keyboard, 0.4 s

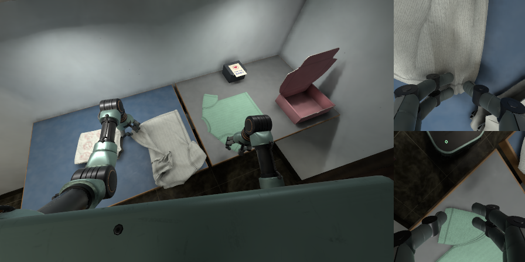R 188 697 297, -12 99 5, -94 -13 31, 35, tips 0 -27 145, 12 26 147, -12 26 147. L -351 742 412, -1 100 6, -59 4 -81, 12, tips 0 14 143, 12 -16 145, -12 -15 145. Base. Camera 1540, 0 87 49, 100 0 0

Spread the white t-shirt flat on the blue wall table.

L> x12 thumb 0 -9 -2 index 0 8 -2 middle 0 8 -2
